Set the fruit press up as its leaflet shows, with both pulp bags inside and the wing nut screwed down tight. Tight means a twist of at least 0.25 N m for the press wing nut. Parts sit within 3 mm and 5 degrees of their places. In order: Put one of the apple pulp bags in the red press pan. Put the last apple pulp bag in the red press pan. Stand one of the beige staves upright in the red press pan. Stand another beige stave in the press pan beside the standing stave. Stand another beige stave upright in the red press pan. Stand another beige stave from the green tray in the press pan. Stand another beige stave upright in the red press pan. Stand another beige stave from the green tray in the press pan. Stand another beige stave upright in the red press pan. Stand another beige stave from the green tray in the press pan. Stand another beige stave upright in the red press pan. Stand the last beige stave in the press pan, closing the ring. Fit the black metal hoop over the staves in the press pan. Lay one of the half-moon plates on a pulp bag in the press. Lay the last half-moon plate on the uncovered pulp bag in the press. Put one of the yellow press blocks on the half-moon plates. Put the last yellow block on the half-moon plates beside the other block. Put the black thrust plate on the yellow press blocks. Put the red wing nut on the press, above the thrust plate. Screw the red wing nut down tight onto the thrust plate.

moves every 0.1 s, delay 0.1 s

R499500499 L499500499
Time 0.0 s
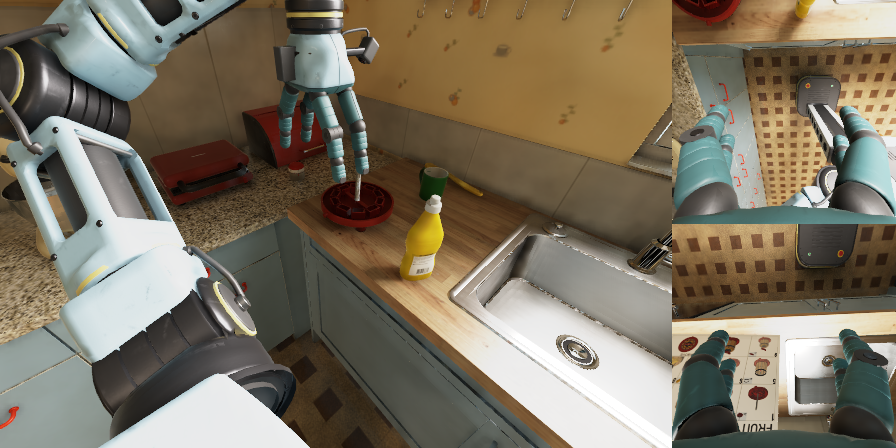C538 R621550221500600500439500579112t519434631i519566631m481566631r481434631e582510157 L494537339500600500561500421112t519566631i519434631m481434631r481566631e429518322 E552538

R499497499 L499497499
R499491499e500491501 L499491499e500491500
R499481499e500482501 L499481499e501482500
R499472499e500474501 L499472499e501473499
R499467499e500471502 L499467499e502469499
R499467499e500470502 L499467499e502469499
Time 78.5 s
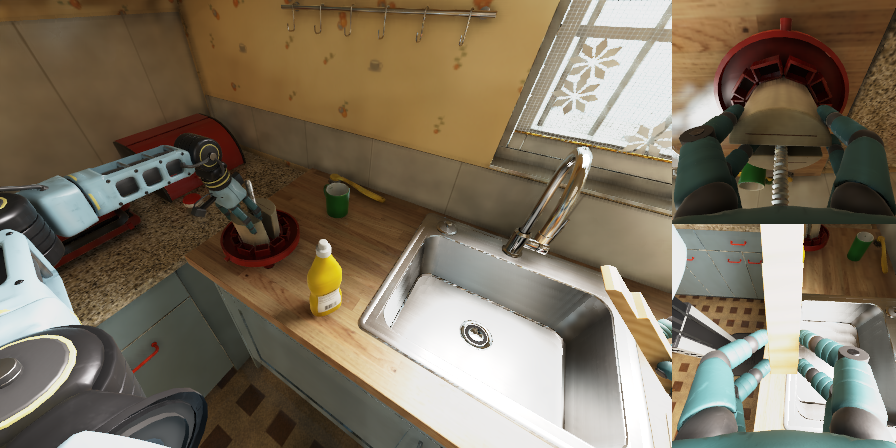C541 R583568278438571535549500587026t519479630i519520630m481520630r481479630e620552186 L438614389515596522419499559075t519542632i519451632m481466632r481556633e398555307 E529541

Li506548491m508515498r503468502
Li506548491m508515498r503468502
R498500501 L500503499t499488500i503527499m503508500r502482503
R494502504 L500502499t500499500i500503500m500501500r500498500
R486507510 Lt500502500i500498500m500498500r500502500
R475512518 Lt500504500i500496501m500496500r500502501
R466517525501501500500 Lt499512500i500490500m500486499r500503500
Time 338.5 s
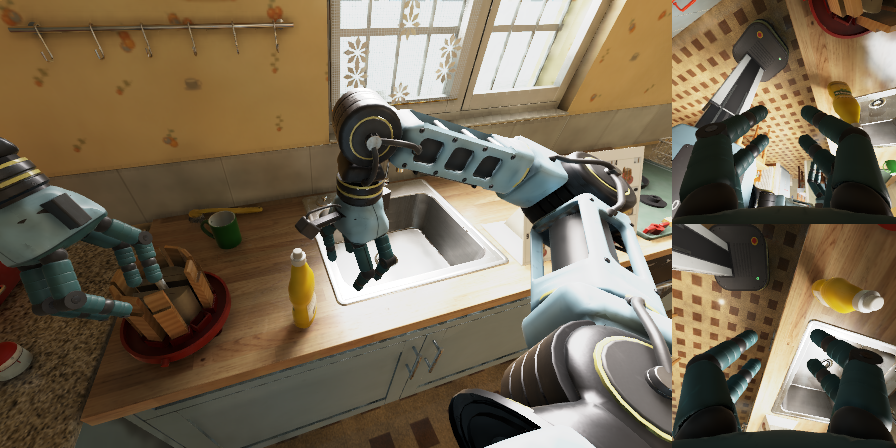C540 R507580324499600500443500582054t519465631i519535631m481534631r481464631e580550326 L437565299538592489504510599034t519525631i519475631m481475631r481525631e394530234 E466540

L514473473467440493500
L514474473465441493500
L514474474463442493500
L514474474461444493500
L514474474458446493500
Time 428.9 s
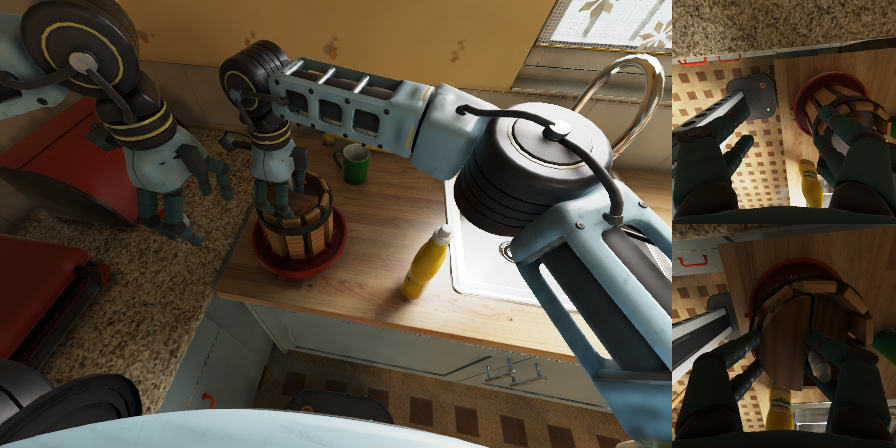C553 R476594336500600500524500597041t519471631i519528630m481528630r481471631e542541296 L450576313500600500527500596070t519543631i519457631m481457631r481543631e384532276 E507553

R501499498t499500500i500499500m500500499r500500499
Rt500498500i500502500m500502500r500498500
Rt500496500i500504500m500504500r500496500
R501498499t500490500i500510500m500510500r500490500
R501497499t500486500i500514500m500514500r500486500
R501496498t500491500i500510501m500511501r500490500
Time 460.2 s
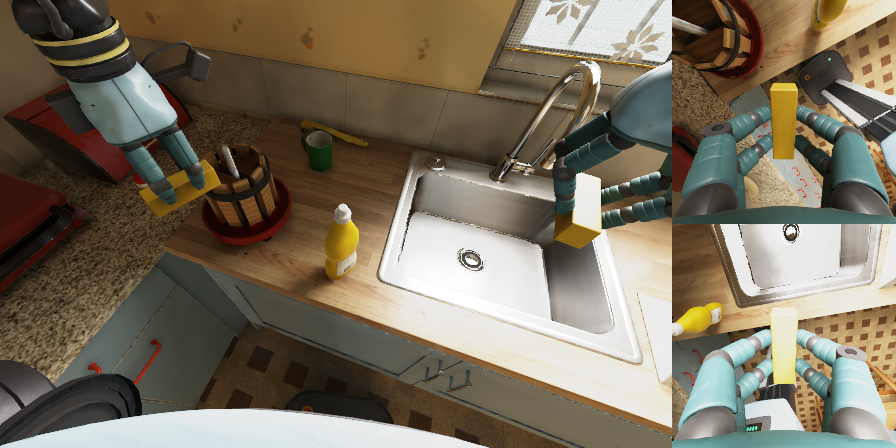C553 R567552299500600500587500451019t519482630i519518630m481518630r481482630e620531256 L450559312500600500568500427019t519517630i519482631m481482630r481518630e386530278 E507553

B513555506
B512551506
B511547506
B510542505
B509538504
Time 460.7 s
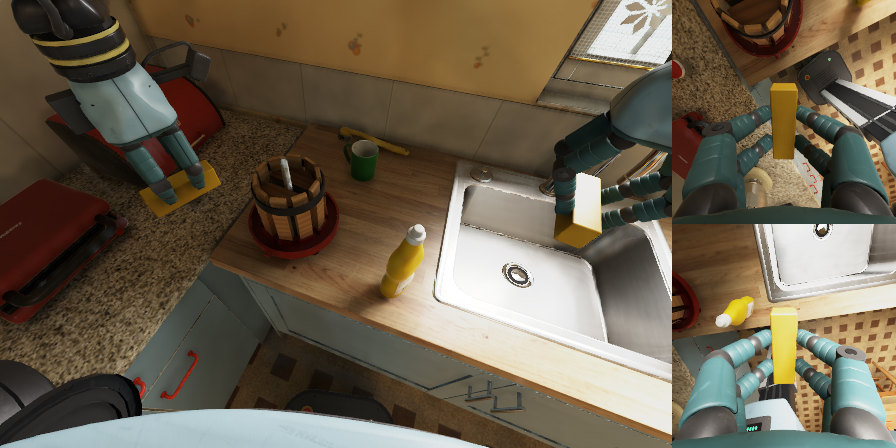C553 R567552299500600500587500451019t519482630i519518630m481518630r481482630e621531256 L450559312500600500568500427019t519517630i519482631m481482630r481518630e387530278 E507553

B508533504
B506528503
B505523502
B504518502
B503512502
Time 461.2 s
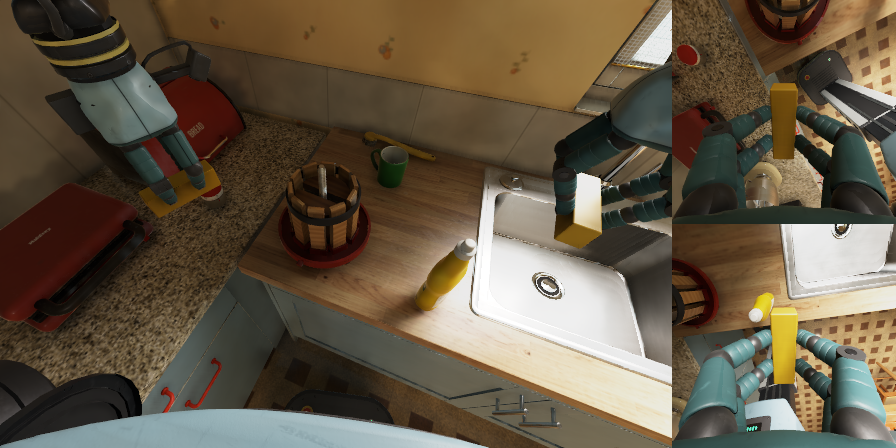C553 R567552299500600500587500451019t519482630i519518630m481518630r481482630e621532255 L450559312500600500568500427019t519517630i519482631m481482630r481518630e387530278 E507553

B501506501
hold
hold
hold
hold
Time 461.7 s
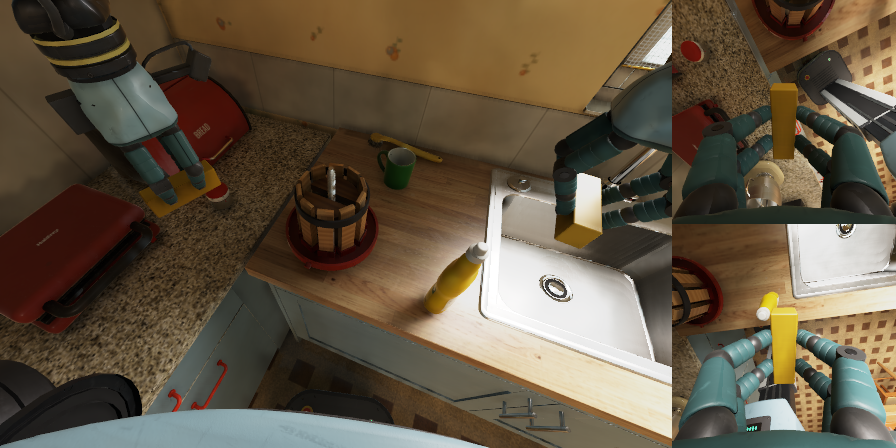C553 R567552299500600501587500451019t519482630i519518630m481518630r481482630e620532256 L450559312500600500568500427019t519517630i519482631m481482630r481518630e386530279 E507553

hold
L505502505500499500500
L513505512500497500500
L528510527501493500500
L542515540501490501500
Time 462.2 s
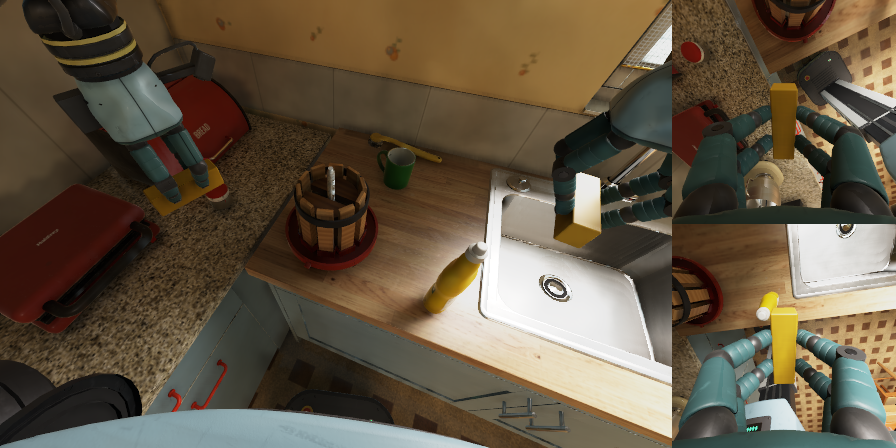C553 R567552299500600501587500451019t519482630i519518630m481518630r481482630e620532256 L451559314500600500569500427019t519517630i519482631m481482630r481518630e387529280 E507553

L554519552502487501500
L561522559502485501500e559487547
L564524562503484501500e567490545
Rt499520491i500465479 L564525562503484500500e570496540
L558526555504486500500
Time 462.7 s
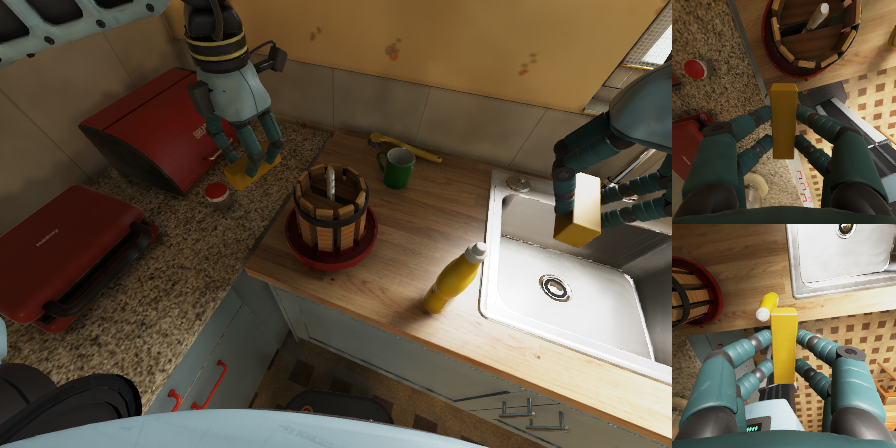C553 R567553299500600501587500451019t519482630i519518630m481518630r481482630e620531256 L471567334498600500580501440019t519517630i519482631m481482630r481518630e406524297 E507553

L550528546504488500500
L536533530504492500500
L523538516
L512538505502498499500
L506532500
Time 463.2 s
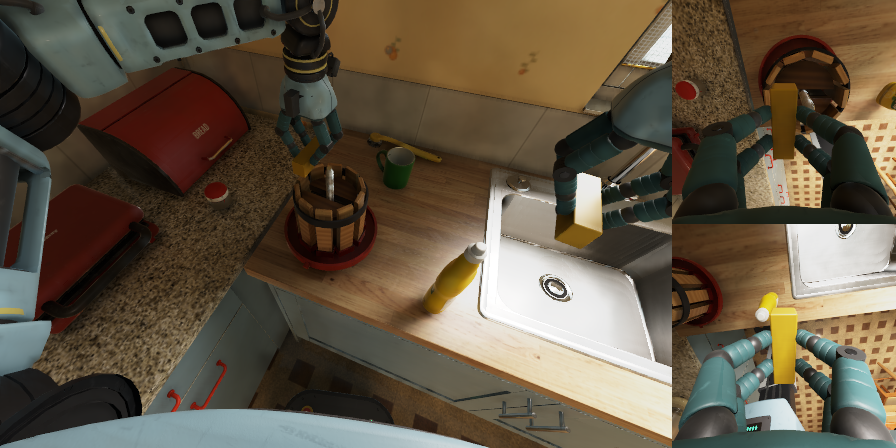C553 R566552299500600501587500451019t518482630i519518630m481518630r481482630e619531255 L489578351497600502588504453019t519517630i519482631m481482630r481518630e427527307 E507553

L502521498
L501511498
hold
hold
L499500499
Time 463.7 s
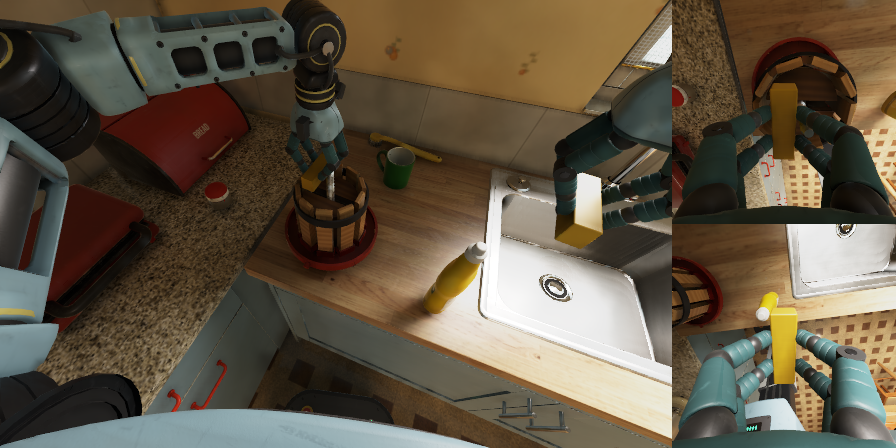C553 R567552299500600501587500451019t518482630i519518630m481518630r481482630e620531255 L491587351497600503588503453019t519517630i519482631m481482630r481518630e428530308 E507553

hold
hold
hold
hold
L498499499
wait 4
L499502498499500499500
L500504498
L501506498498499499500
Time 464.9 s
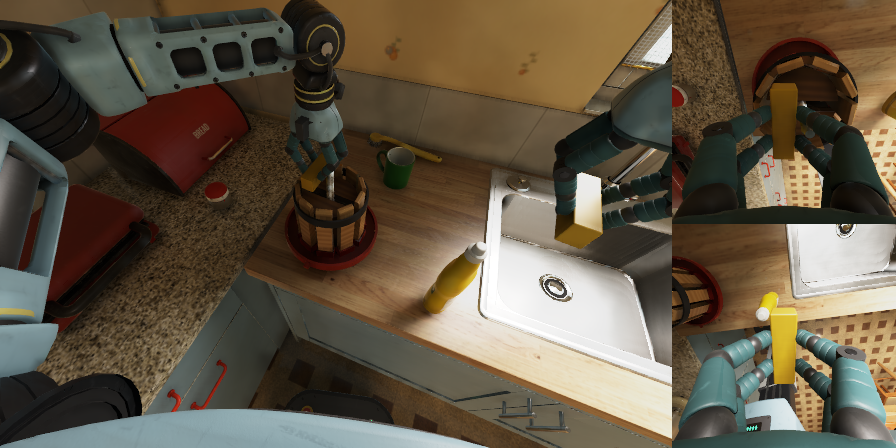C553 R567552299500600501587500451019t518482630i519518630m481518630r481482630e620531256 L491587352498600503588503453019t519517630i519482631m481482630r481518630e427531308 E507553

L501507498
L500507498
L499507499500500499500
L499507499
L499507499
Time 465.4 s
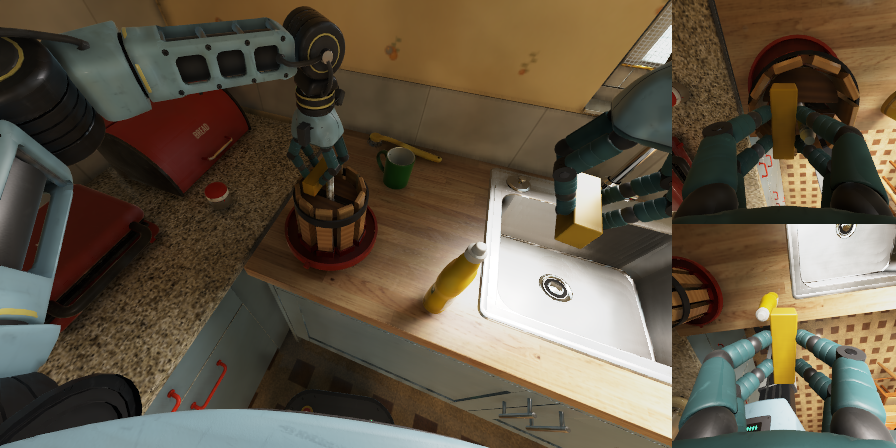C553 R567552299500600501587500451019t518482630i519518630m481518630r481482630e620531255 L491590351499600501589502454019t519517630i519482631m481482630r481518630e427532309 E507553

L499507499
L499507499
L499507498
L499507498
L499507498t500480492i500536477r500466480
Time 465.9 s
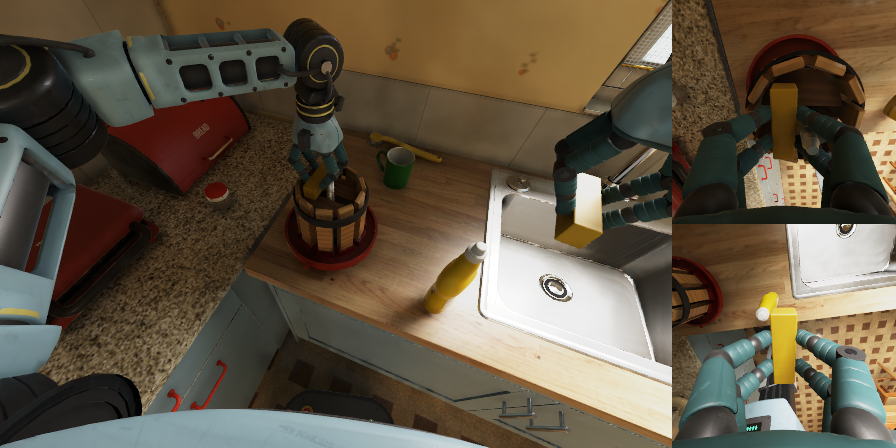C553 R567552299500600501587500451019t518482630i519518630m481518630r481482630e620531256 L491593351499600501589501454019t519517630i519482631m481482630r481518630e427534309 E507553

L499507499
L499507499
L499507499
L499507499
L499507499
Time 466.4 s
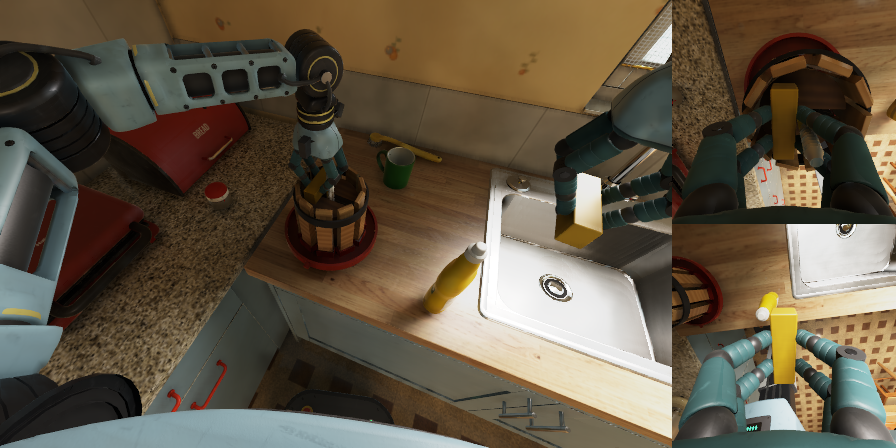C553 R567552299500600501587500451019t518482630i519518630m481518630r481482630e620531256 L491596351499600501589501454019t519518630i519482630m481482630r481518631e427535309 E507553

hold
hold
hold
hold
R493498503e496494505 Lt500489496i500520491m500519492r500481492
R485497509t501520492i499465479m499466480r499534480e492488510 Lt500501500i500500501m500501500r500501500
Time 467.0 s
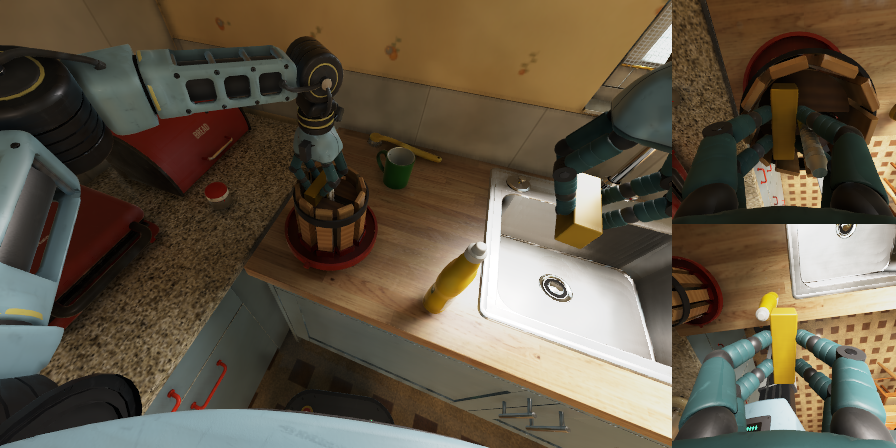C553 R567552299500600501587500451019t518482630i519518630m481518630r481482630e620531256 L491598351499600501589501454019t519518631i519482630m481482630r481518630e427536310 E507553

R470495520501500501500e482481523 L499499499t500502500i500498500m500498500r500502500
R456492530e472472531 L499498499t500503500i500497500m500496500r500503500
R443490540502500501500e460469541 L499490499i500498499
R435489546502500501500e450471546 L498479499
R430489548503500502500e443476548 L498462499t500501500r500501500
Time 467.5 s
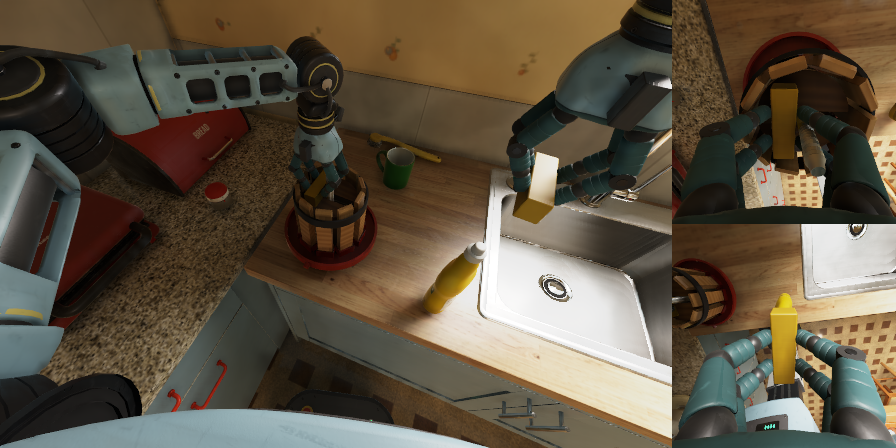C553 R555551307499600501587501451019t519482630i519518630m481518630r481482630e612524264 L491598351499600501589501454026t519521631i519479631m481478631r481521631e427535310 E507553

R429490549e437481546 L497448496t500501500i500499500r500501500
R428495549503499502500e434487542 L488442487t500502500i500498500m500499500r500502500
R430504548503499502500e433495538 L475445475
R434522544503499503500e439505533 L458456459
R440539540504500502500 L444467446e439488468
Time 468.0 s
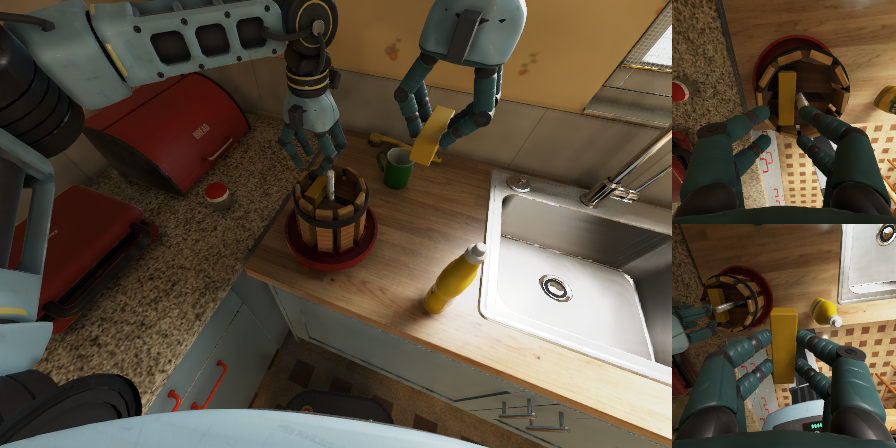C554 R528548327498600502588503452019t519482630i519518630m481518630r481482630e587516282 L488580348500600501589501454030t519523631i519477630m481477631r481523631e423528306 E507553

R448555535504500502500 L435474437e431495460
R456562530504500502500 L432477434e431502454
R466561523 L434479435e437509451
R476556517 L440482439497500501500e445514451
R485550510502500502500e490529512 L452486451
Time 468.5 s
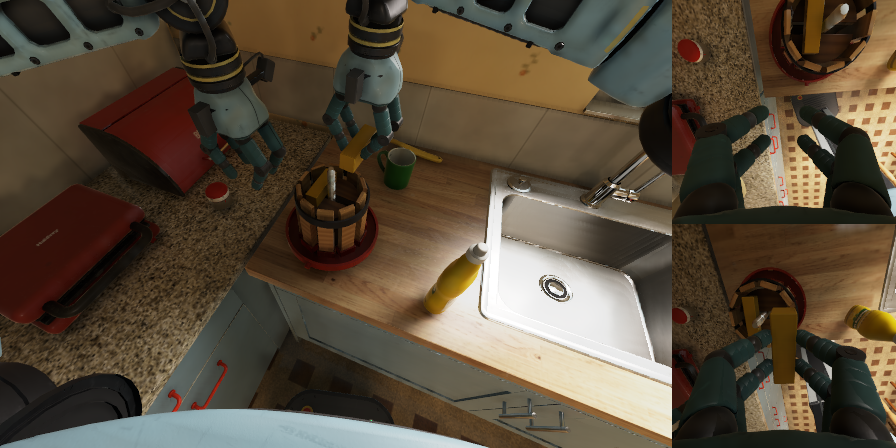C553 R508567342496600505588506452019t519482630i519518630m481518630r481482630e570523292 L465568326500600503589501454031t519524631i519477630m481477631r481523631e398526290 E507553

R490545506 L466490464
R495538503 L481494478498500501500
R497530502
R499519500
hold
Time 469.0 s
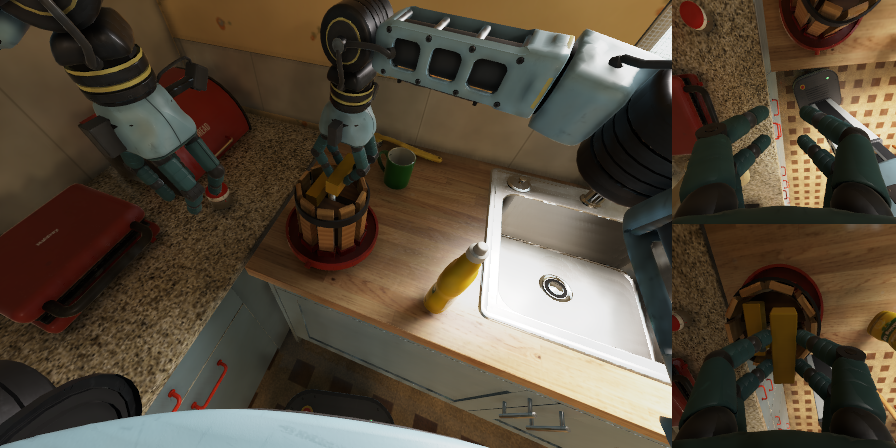C553 R503585345495600506588507452019t519482630i519518630m481518630r481482630e568532296 L451564313500600501589500454031t519524631i519477630m481477631r481523631e386530278 E507553

hold
hold
hold
hold
hold
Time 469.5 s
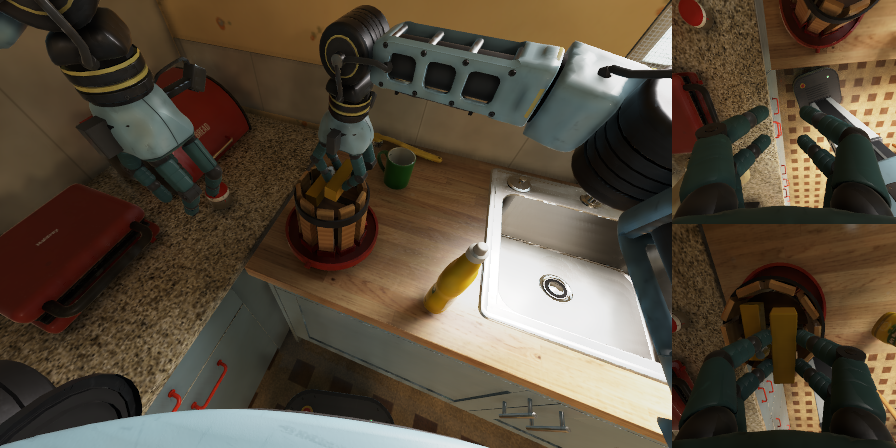C553 R503587345495600506588508452019t519482630i519518630m481518630r481482630e568533296 L451564312500600500589500454031t519524631i519477630m481477631r481523631e386530278 E507553

hold
R502499499 L502499498
L503499498
hold
hold
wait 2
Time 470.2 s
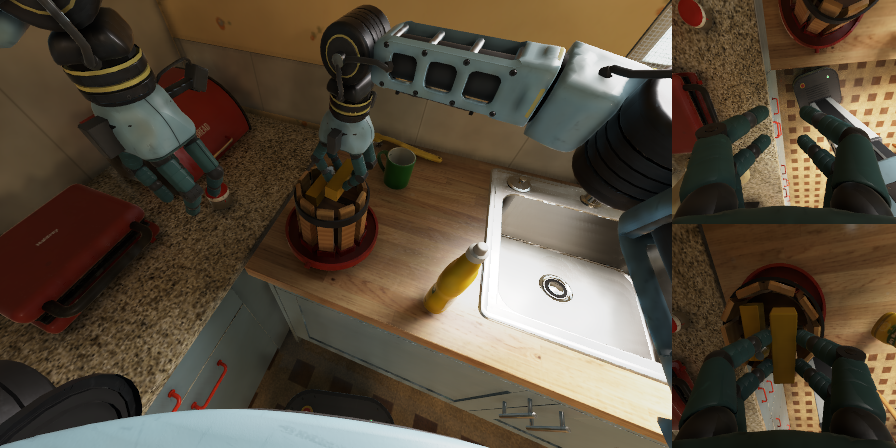C553 R503587345495600506588508452019t519482630i519518630m481518630r481482630e568533296 L451564312500600500589500454031t519524631i519477630m481477631r481523631e386530278 E507553

R501500499498499499500
R501503501495498497500
R501505502492497495500
R501506501493498495500
R501506500495498497500
R501507499
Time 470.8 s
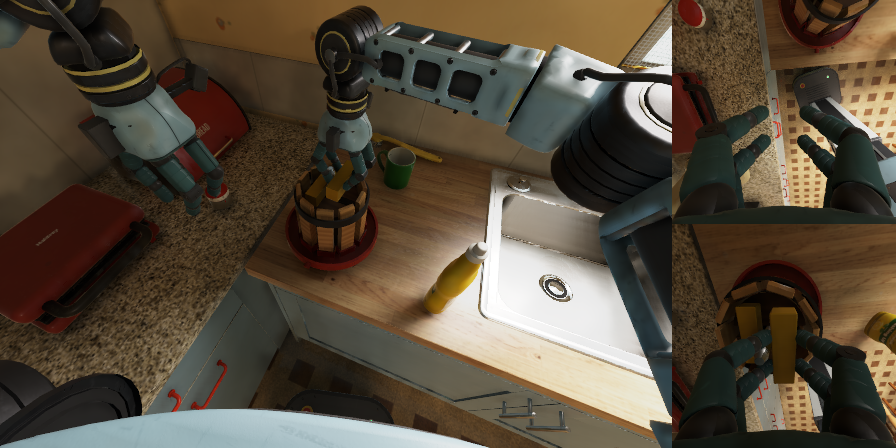C553 R503588346498600499589501454019t519482630i519518630m481518630r481482630e563535297 L451564312500600500589500454031t519524631i519477630m481477631r481523631e386530278 E507553

R501507498
R502507498
R501507498
R501507499
R501507499
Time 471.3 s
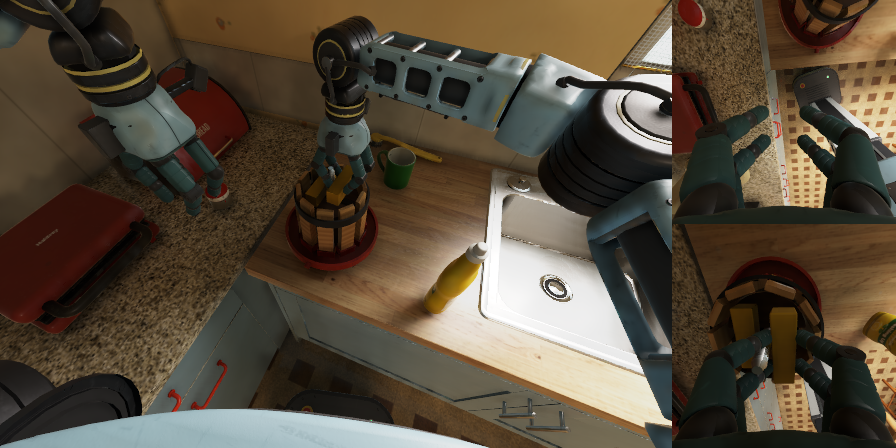C553 R503591346500600497589499455019t519482630i519518630m481518630r481482630e561536297 L451564312500600500589500454031t519524631i519477630m481477631r481523631e386530279 E507553

R501507499
R501507498
R501507498
R501507498
R501507499
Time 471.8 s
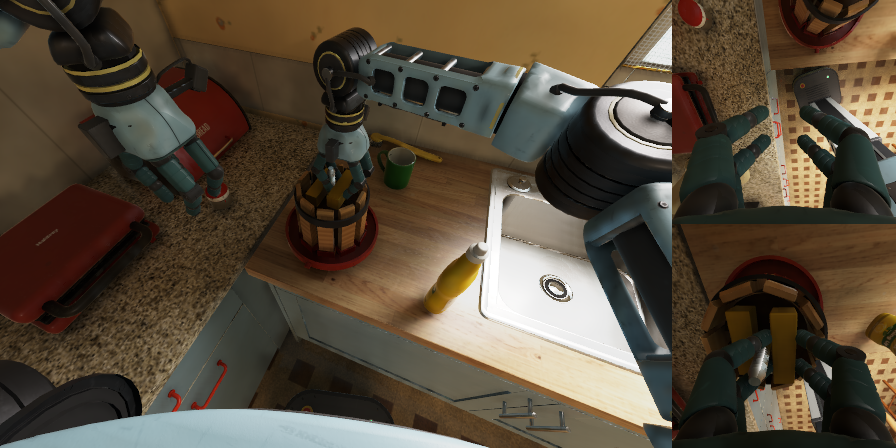C553 R503595346500600497589499455019t519482630i519518630m481518630r481482630e562538297 L451564312500600500589500454031t519524631i519477630m481477631r481523631e386530278 E507553

R501507499
R501507498
R501507498
R502506498
hold
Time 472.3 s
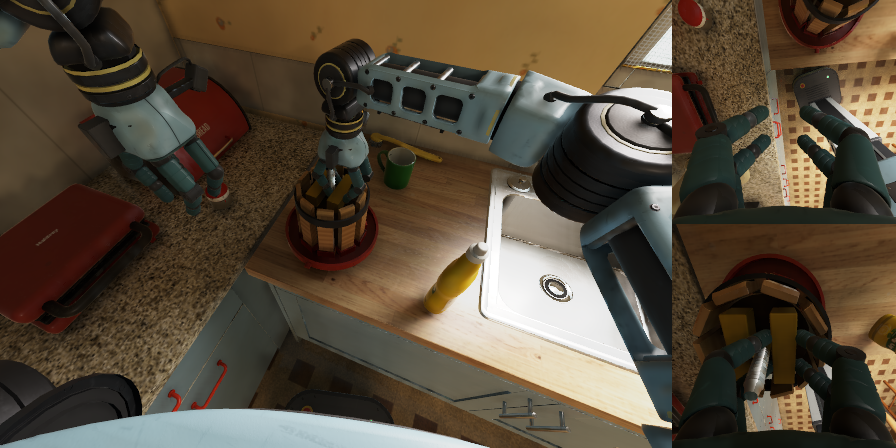C553 R503598346500600497589499455019t519482630i519518630m481518630r481482630e562539298 L451564312500600500589500454031t519524631i519477630m481477631r481523631e386530278 E507553

hold
R501502499
R501500499500500500500
hold
hold
hold
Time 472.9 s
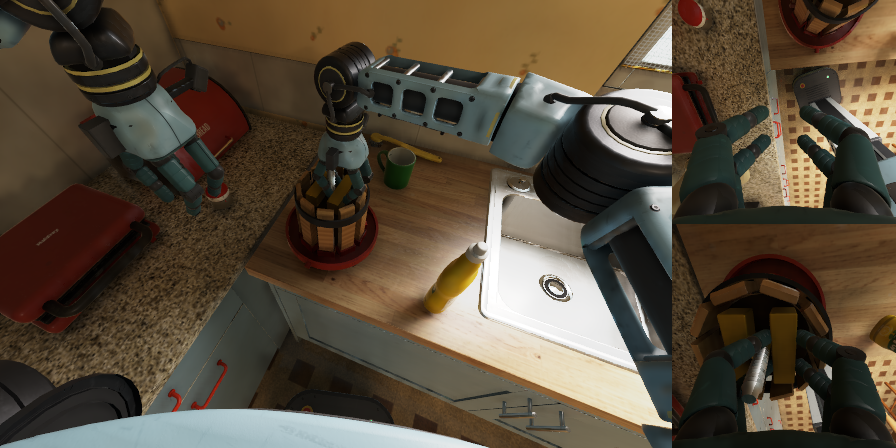C553 R503598346500600498589499455019t519482630i519518630m481518630r481482630e562539298 L451564312500600500589500454031t519524631i519477630m481477631r481523631e386530279 E507553

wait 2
R501499499t500516494i500471485m500472486r500529485
Rt500506498i500488496m500488496r500512496
Rt500499500i500501500m500501500r500499500
R501498499t500497500i500503500m500503500r500497500
R501491499
R501481498
R501464498
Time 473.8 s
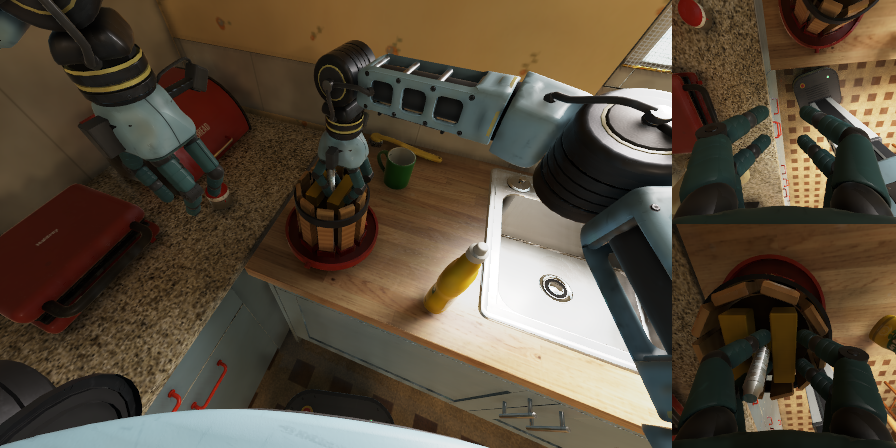C553 R503597346500600498589499455026t519479630i519521630m481521631r481479631e562539298 L451564312500600500589500454031t519524631i519477630m481477631r481523631e386530278 E507553

R503451497i500501500m500501500r500499500
R511445491t500499500i500502500m500502500
R523446483t500498501i500502501r500498501
R541457469
R558468458
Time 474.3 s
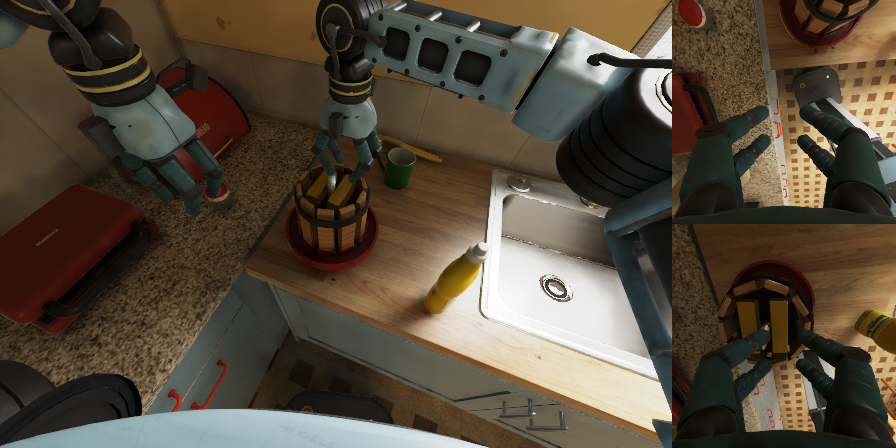C553 R506580344499600498589500455028t519478630i519522630m481522631r481478631e565531296 L451564312500600500589500454031t519524631i519477630m481477631r481523631e387530278 E507553

R569477450i500501500m500501500
R574481446
R574483444499500499500
R573483443e570501451
R573483443499500499500e564503445
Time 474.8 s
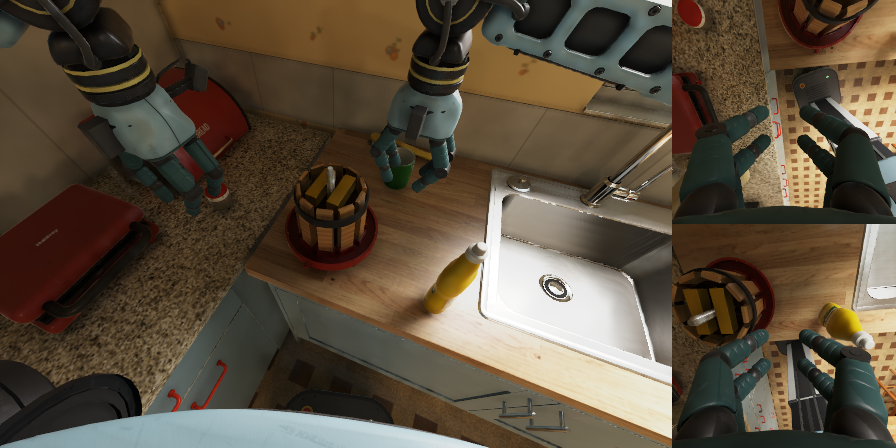C553 R530570327499600500589501455031t519477631i519523631m481523631r481477631e593527285 L451564312500600500589500454031t519524631i519477630m481477631r481523631e386530278 E507553

R573483444e559508440
R570484447e551512439
R565486451499500499500
R552489460
R537492471
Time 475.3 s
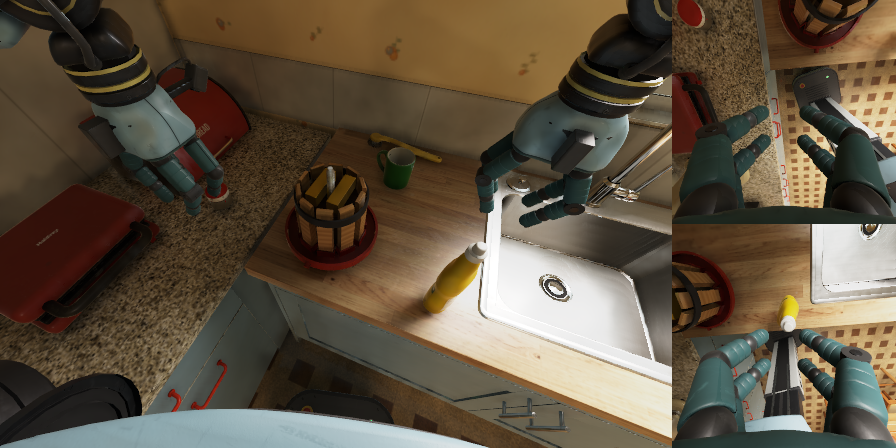C553 R558563306499600501589501455031t519477631i519524631m481523631r481477631e617530261 L451564313500600500589500454031t519524631i519477630m481477631r481523631e386530279 E507553

R521496483
R509498491
hold
hold
hold
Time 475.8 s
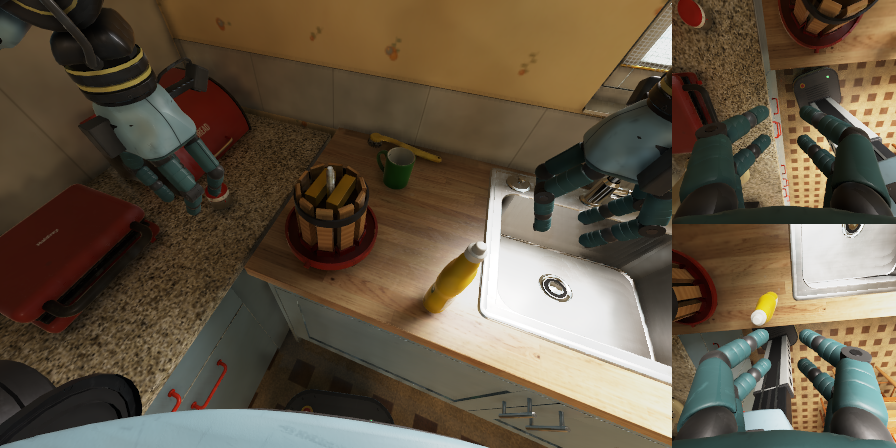C553 R568561299500600500589500455031t519477631i519524631m481523631r481477631e622533252 L451564313500600500589500454031t519524631i519477630m481477631r481523631e386530279 E507553

hold
hold
R500500499
R499500499
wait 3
R494501503
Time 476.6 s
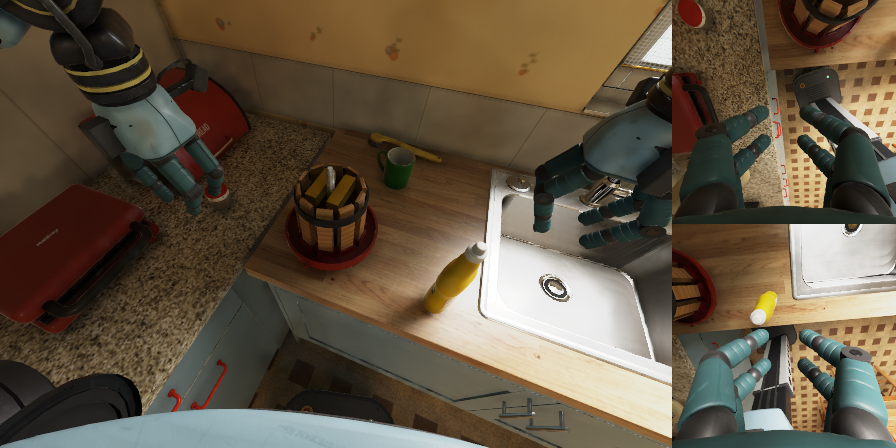C553 R567561299500600499589500455031t519477631i519524631m481523631r481477631e622533252 L451564313500600500589500454031t519524631i519477630m481477631r481523631e386530279 E507553

R486503509
R471506521
R457508531
R444510540e464483552
R435513545e454484556
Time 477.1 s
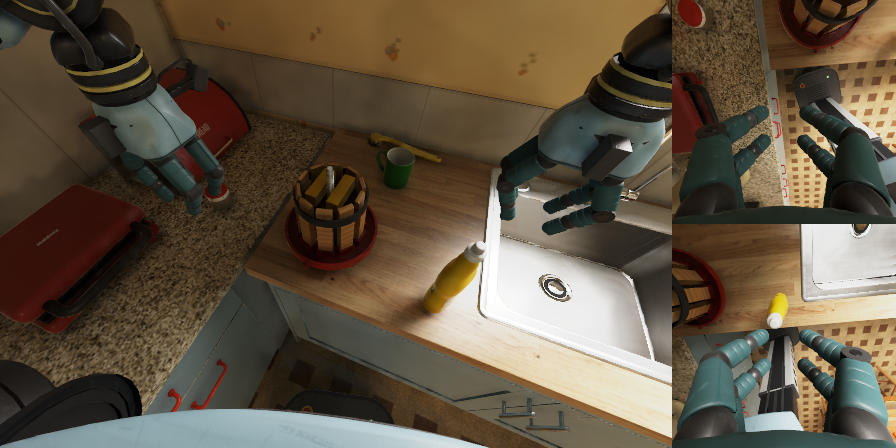C553 R558563306500600499589499455031t519477631i519524631m481523631r481477631e617531260 L451564313500600500589500454031t519524631i519477630m481477631r481523631e386530279 E507553

R431514548501501500500e446486556
R429514549
R429514550502501501500
R429514549
R430514549
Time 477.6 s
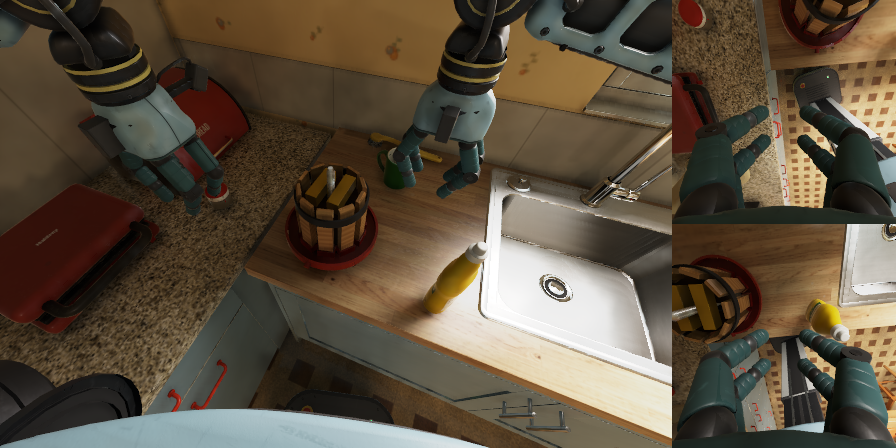C553 R532568325501600498589498454031t519477631i519524631m481523631r481477631e596525282 L451564312500600500589500454031t519524631i519477630m481477631r481523631e386530279 E507553

R432515548
R440518542
R451523533
R467530521
R481535512
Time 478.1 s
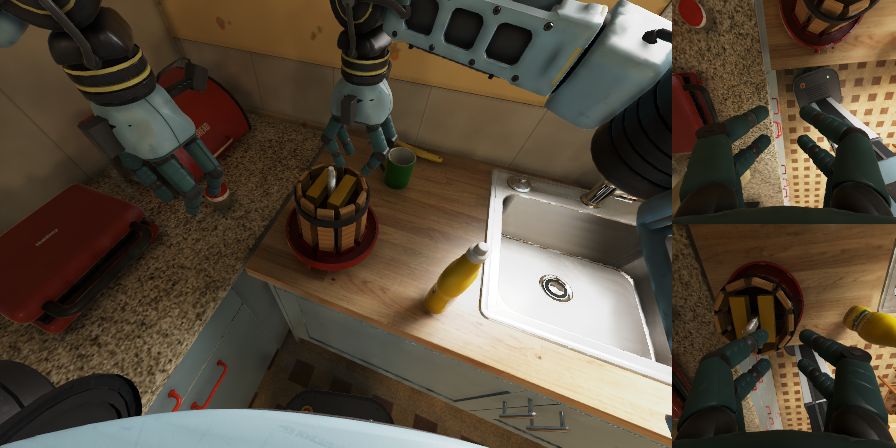C553 R508575343501600498589499454031t519477631i519524631m481523631r481477631e568528294 L451564312500600500589500454031t519524631i519477630m481477631r481523631e387530278 E507553

R491534506
R496529503
R498518501
hold
R500503499501500500500
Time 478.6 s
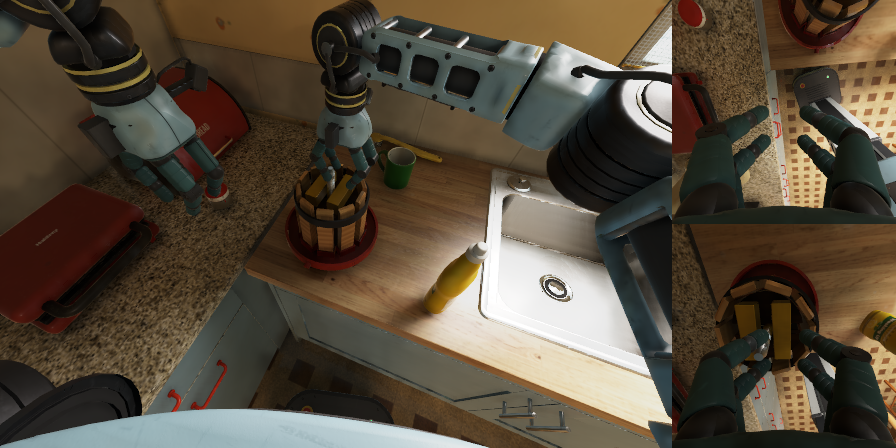C553 R503587345500600499589500454031t519477631i519524631m481523631r481477631e562534297 L451564312500600500589500454031t519524631i519477630m481477631r481523631e386530278 E507553

hold
hold
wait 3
R502499498
hold
hold
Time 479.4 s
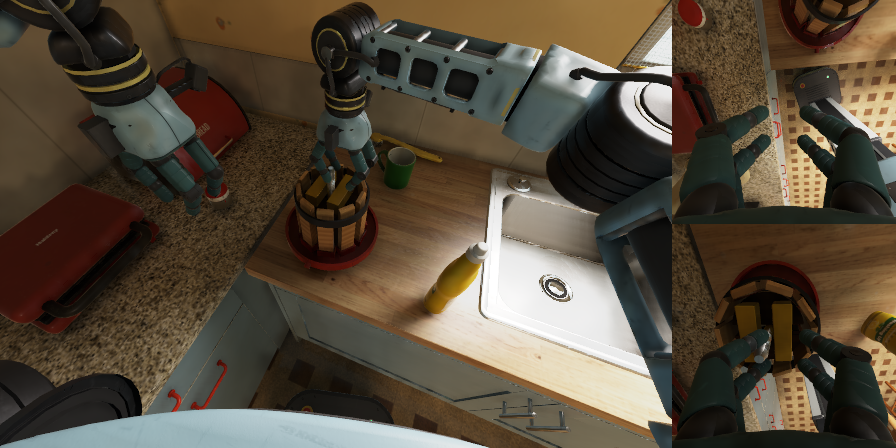C553 R503587346500600500589500454031t519477631i519524631m481523631r481477631e563535297 L451564312500600500589500454031t519524631i519477630m481477631r481523631e386530278 E507553

hold
hold
R501507499
R500514499
R500520499
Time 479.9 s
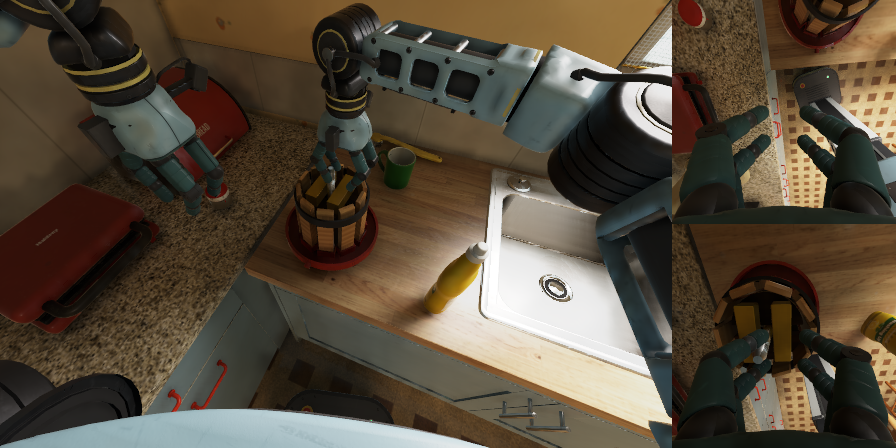C553 R503588346500600500589500454031t519477631i519524631m481523631r481477631e563535297 L451564312500600500589500454031t519524631i519477630m481477631r481523631e386530279 E507553

R501522499
R501521499
R501519499t499505500i500494500m500495501r500506500
R501513498i500490500m500490501
R501508498t500505500i500495500m500494500r500506500
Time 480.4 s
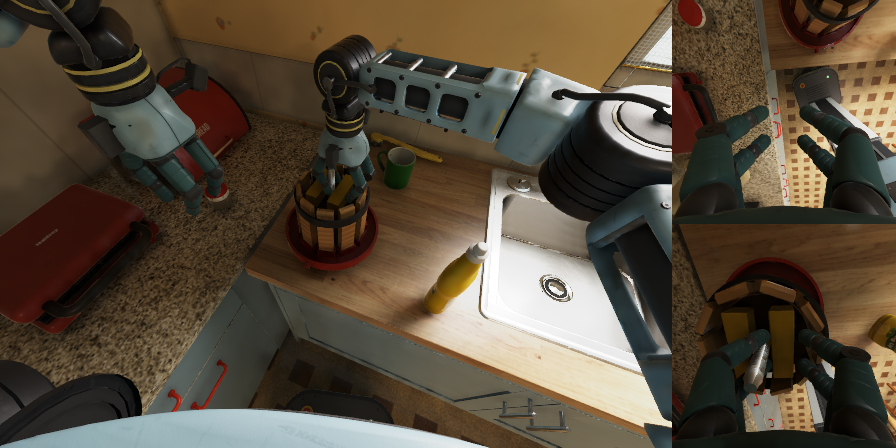C553 R503597346500600500589500454026t519479631i519521631m481521631r481479631e563538297 L451564312500600500589500454031t519524631i519477630m481477631r481523631e386530278 E507553

Rt500501500i500499500m500499500r500502500
Rt500510496i500486494m500486494r500516494
Rt500519491i500472486m500472486r500530485
Rt500525488i500464479m500463479r500537478
R501499497m500464479
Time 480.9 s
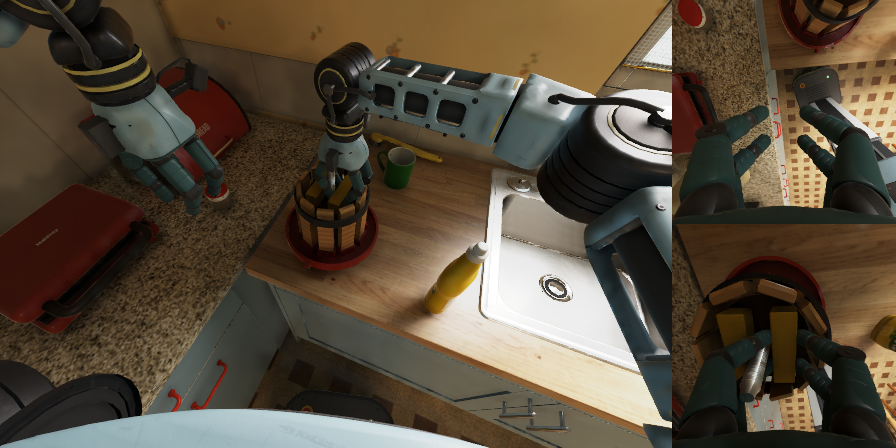C553 R503598346500600500589500454020t519482630i519518631m481518631r481482631e563539298 L451564312500600500589500454031t519524631i519477630m481477631r481523631e386530278 E507553

R500499496t500523489
hold
hold
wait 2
Rt500512496i500481492m500480492r500519492
Rt500499500i500499500m500500499r500501500
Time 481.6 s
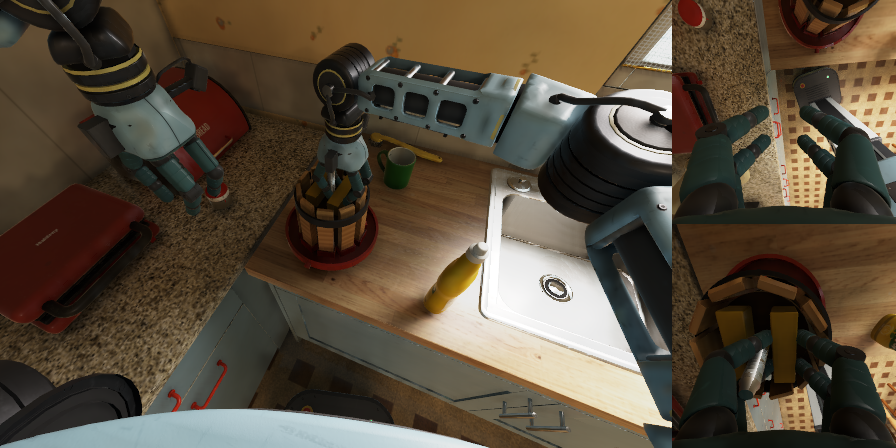C553 R503598345500600500589500454019t519483630i519518631m481518631r481483631e563539298 L451564312500600500589500454031t519524631i519477630m481477631r481523631e386530278 E507553

R501498498t500498500i500502500m500502500r500498500
R501497498t500497500i500503500m500503500r500497500
R500489498m500502500
R500480499500499500500
R500472499i500501500m500502500r500498500
